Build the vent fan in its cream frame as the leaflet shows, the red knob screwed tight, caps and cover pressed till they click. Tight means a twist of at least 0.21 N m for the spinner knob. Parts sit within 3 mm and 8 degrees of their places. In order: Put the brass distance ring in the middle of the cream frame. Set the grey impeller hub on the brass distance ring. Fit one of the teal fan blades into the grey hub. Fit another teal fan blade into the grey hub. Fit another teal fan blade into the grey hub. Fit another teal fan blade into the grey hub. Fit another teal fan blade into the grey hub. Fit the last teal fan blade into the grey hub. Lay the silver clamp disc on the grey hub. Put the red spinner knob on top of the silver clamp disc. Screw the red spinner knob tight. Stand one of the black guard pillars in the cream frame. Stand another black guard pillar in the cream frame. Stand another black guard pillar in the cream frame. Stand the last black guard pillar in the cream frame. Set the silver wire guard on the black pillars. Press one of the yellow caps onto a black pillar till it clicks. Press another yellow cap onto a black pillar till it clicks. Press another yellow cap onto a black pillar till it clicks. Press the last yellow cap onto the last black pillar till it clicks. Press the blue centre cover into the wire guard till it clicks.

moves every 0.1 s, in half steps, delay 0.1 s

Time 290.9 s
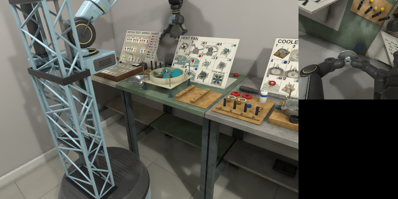C527 R552572654503600505408500540014t500479657i530622659m500517660r470624658e491453566

R500400500
R498420492499502502500
R493446480499504502500
R486482451500510500500
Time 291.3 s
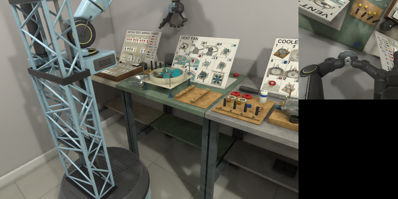C527 R552554653502600505409500540014t500479657i530622659m500517660r470624658e486446562

R476508425500514500500
R471530401500518500500
R467540392499522502500
R466544385499522502500
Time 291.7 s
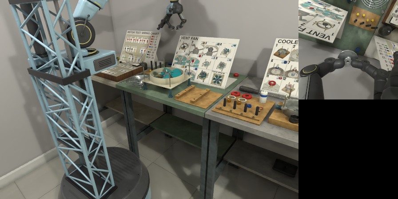C527 R547556637503600505413500550014t500479657i530622659m500517660r470624658e481438554

R464540384499522502500
R464538381499522502500
R464540384497522501500
R464540384497522501500
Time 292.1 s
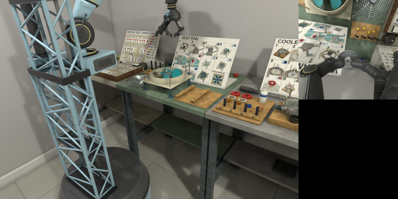C527 R540565613503600504422500563014t500479657i530622659m500517660r470624658e473429543

R466542385499524502500
R464542384499522502500
R464542384499520502500
R463542385500520500500
